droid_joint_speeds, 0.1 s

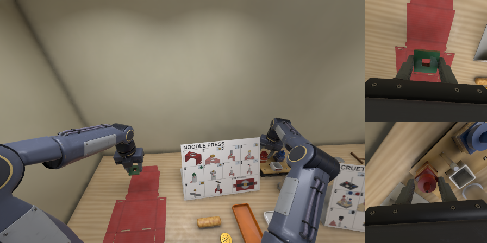R joints 29 54 6 42 -23 76 14, 581 -508 105, -1 1 -100, -59 -81 0, 47. L joints -6 17 0 106 -23 61 23, 421 219 199, 0 0 -100, 9 -100 0, 47. Torso joints 594. Base. Camera 61 -2 743, 80 -1 -60, -1 -100 0

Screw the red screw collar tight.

[0.08, 0.04, 0.27, -0.08, -0.25, 0.10, -1.84, 0.57, 0.00, 0.00, 0.00, 0.00, 0.00, 0.00, 0.00, 0.66, 0.001, 0.000, 0.000, 0.00]
